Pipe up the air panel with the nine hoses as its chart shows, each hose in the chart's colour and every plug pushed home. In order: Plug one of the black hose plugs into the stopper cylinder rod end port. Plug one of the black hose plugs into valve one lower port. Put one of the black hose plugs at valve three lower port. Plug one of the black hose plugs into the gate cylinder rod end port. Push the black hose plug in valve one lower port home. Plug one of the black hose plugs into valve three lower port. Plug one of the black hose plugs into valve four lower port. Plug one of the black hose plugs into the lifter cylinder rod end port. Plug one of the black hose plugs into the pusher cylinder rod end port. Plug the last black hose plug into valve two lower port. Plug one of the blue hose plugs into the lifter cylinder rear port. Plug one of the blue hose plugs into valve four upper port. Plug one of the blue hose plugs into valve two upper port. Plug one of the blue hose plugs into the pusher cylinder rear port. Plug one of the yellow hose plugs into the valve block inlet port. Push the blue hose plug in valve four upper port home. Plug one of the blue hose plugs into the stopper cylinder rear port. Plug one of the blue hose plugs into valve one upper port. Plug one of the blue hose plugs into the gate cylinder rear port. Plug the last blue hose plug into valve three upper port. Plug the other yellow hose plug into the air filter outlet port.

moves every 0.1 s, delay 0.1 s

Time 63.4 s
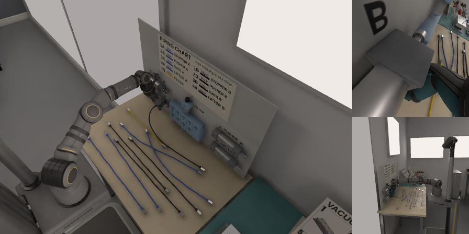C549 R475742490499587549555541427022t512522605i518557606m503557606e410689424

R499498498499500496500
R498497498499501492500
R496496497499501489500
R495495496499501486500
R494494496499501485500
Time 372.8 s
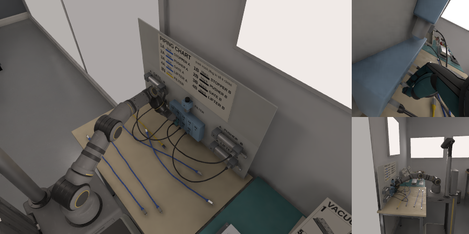C549 R499745460525594524566502425008t512530604i513550605m504551605e436682399

R500500499
R499500500
hold
hold
R499500503501502499500t503528486i495479490m500490496
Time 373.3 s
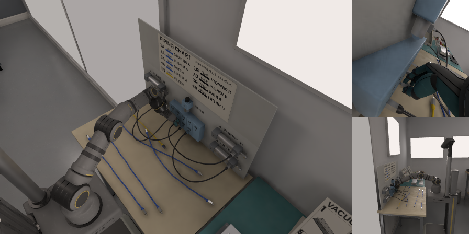C549 R499745459525594523565501424007t513531604i522550606m503552605e436682399

R498500503503505497500t503528485i494478489m500489495
R497501503504508496500
R497501502504509496500t504528485
R498501502503507497500
hold
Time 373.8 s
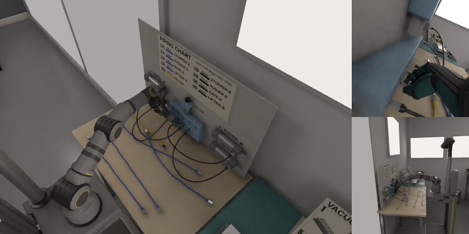C549 R499745460531592524558502419007t512531604i520551606m502552605e435684400

R499500502
hold
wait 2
R500500502t505530484i496475487m502488495
R501500503t505530483i496474486
R501499504m501488494
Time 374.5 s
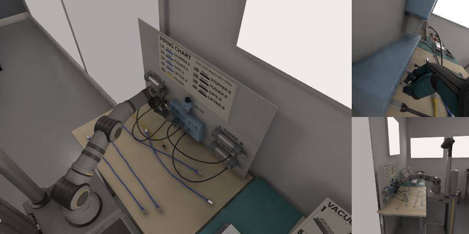C549 R499746460532592524557502418007t513531604i520551606m503552605e435685400

R502499505i497474486
R502499506
R503500506
hold
hold
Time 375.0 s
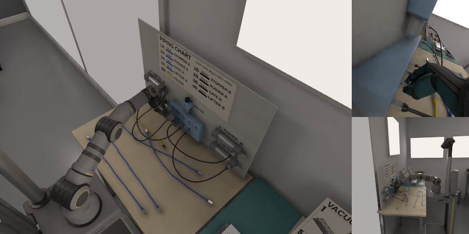C549 R499745461532592524556502417007t512532603i518551606m503552605e435687401

hold
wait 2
R503500505
R504500506
R504500506
R504500506
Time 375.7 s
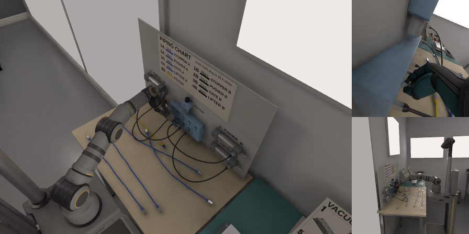C549 R499745461532592524556502417007t512532603i518552606m502552605e435688401

R503500506
hold
hold
Rt506528485m502486494
hold
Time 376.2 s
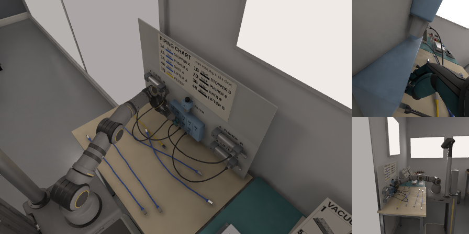C549 R500745461532592524556502417007t511533603i518552606m502553605e436690402

hold
R503500506
hold
R503500506
R503500506
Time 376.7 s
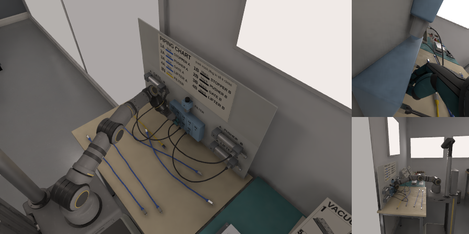C549 R500745462532592524556502417007t510533603i517552606m504553606e436690402

Rt507530483i499474487
hold
hold
R501500504
R500500502
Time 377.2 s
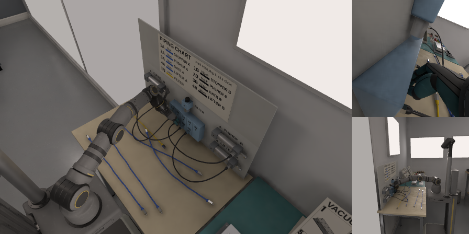C549 R501745462532592524556502417007t509533603i517552606m505554606e436691402

R500501500
R499501499
R498501498
R497500498
hold
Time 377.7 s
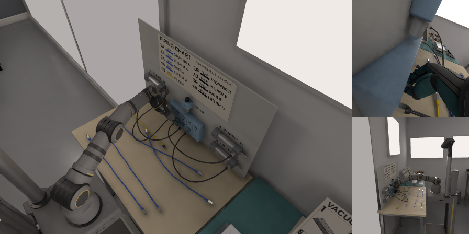C549 R500745461532591524557502418007t511532603i518552606m505553606e435687401

hold
R498500499
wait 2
R499500499t503524489i499480492m499490496
Rt501509497i500493498m499496499
R498497499t500499500i499501500m500501500
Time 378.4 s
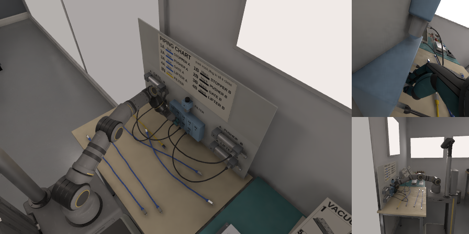C549 R500745461532591524557502418007t512532603i520551606m505553606e435686401

R497493499i496502500
R495491498t499499500i498502500m501502500e494489499
R495490496t499498499i499501499m501502499
R496492497t500494500i499504499m500504499
Rt501494500i499503499
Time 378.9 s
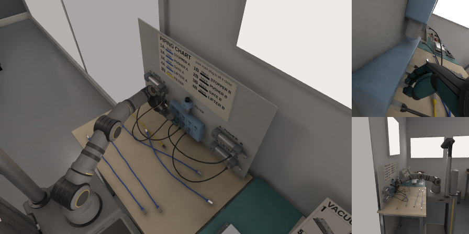C549 R498743460532591525557502418013t511530603i519554606m505557606e434683400

Rt501495501i499501500m498501500
Rt501497501m498498500
Ri500499500m499496500
hold
R501499499
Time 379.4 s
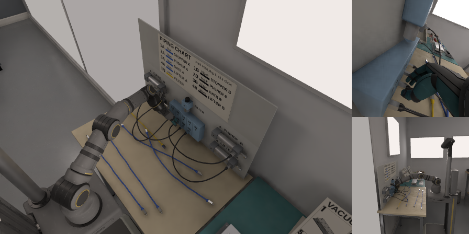C549 R498743460532592525557502418020t512524604i518556606m504557606e434682400

R500497498
R498494496
R494488494
R490483491
R488478486499499500500
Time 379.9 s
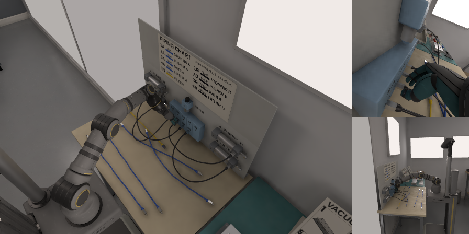C549 R497740459532591525557502418020t512523604i518556605m504556606e433680399

R487475481499497500500
R488475472498493500500
R489477464497488499500
R492479456495484499500
R493482450494481498500
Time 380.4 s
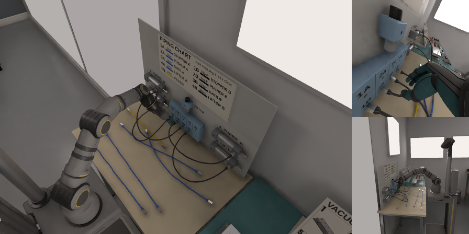C549 R492730448530592526566499425020t513523604i518556605m504556606e428661387

R495483447494480498500
R495484445494479499500
R494484444493478499500
R494484443493478499500
R495486445493478498500
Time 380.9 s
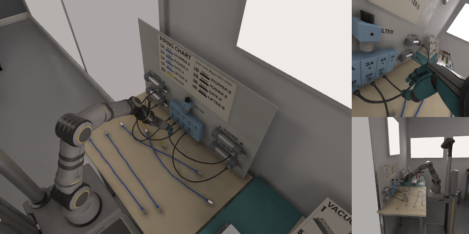C549 R490724429526593526583492445020t513523604i518556605m504556606e422648371

R498488447493478498500
R503492451493478498500
R509497455494478498500
R516503459494478497500
R522508462494478497500
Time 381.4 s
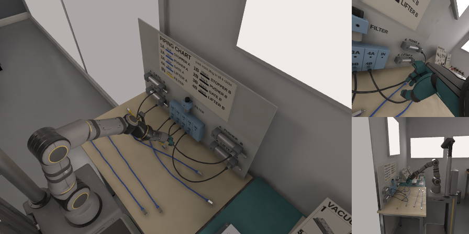C549 R491720408521594525596485474020t513523604i518556605m504556606e412642351

R526511465493478498500
R527513466493478499500
R528513466493478499500
R529513466493478499500
R529512466493478500500
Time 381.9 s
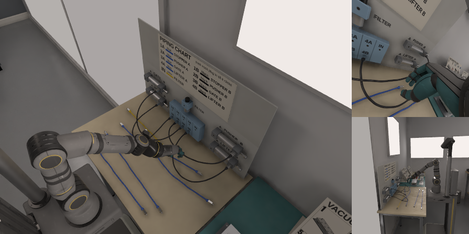C549 R502725393516596522598482509020t513523604i518556605m504556606e413642347

R528513467494478500500
R528513467494478500500
R528512467494478499500
R529513467494478498500
R529513467494478498500
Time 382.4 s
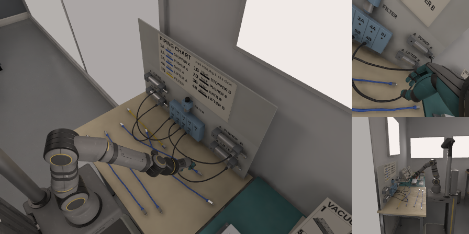C549 R512730382511598518591483537020t513523604i518556605m504556606e421643350

R529513467495478497500
R529514467495478497500e541518509
R527515469495480497500
R526517473496481498500
R524520478496484498500
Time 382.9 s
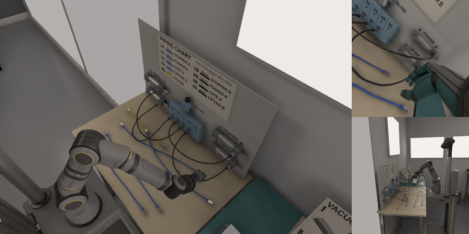C549 R524736369510599513575484564020t513523604i518556605m504556606e436649354

R524523482497487498500t500499500m500501500
R523526485497489498500
R522527488498491499500
R520526490498492499500
R518523491499494499500
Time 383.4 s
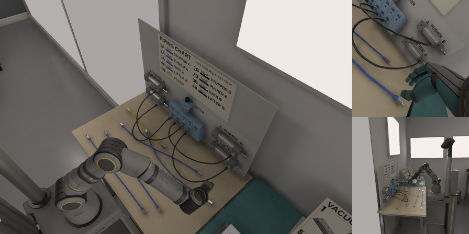C549 R533745362509599511562486577021t512523604i518556605m504556606e451659354

R514518493499495499500
R510512495
R505507498
hold
hold
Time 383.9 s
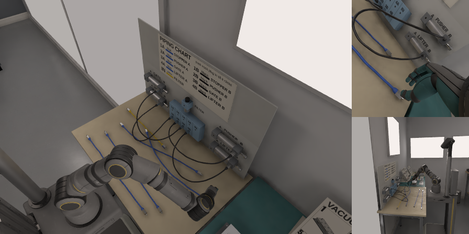C549 R538752360509599510558486580021t512522604i518556605m504556606e458666353

hold
R501503500
R501507500
R501513500
R500517500500501500500
R500517500
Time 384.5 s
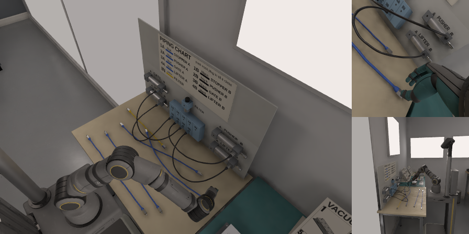C549 R538754360509599510558486580021t512522604i518556605m504556606e459667353

R500515500
R500514500
R500512500
R500509500
R500506500
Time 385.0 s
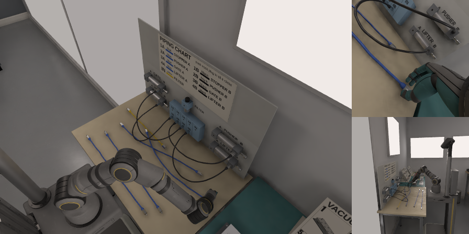C549 R538761360510599510559486580021t512522604i518556605m504556606e461671352

R500504500
hold
Rt500502501i500497500m500497500
Rt500504501i500494500m500494500
Rt500504500
Rt500506500i500494500m500494500
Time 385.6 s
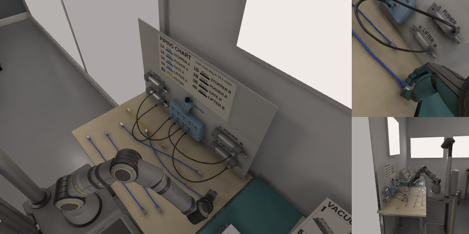C549 R538761359510599510559486580017t513524605i518554606m504554606e462671352

Rt500507500i500494500m500494500
Rt500503500i500499500m500496500
Rt500507497i500496498m500498498
Rt501512496i499494497m500497498
R500504501500500500500t502517494i499491496m500496497
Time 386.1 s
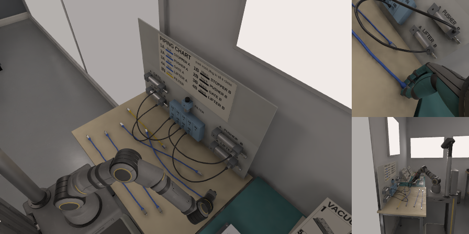C549 R538761359510599510559486580011t513525605i518549605m504549606e462671352

Rt502515495i499492497
Rt502515495i499491497m500495498
hold
R501503501
hold
hold
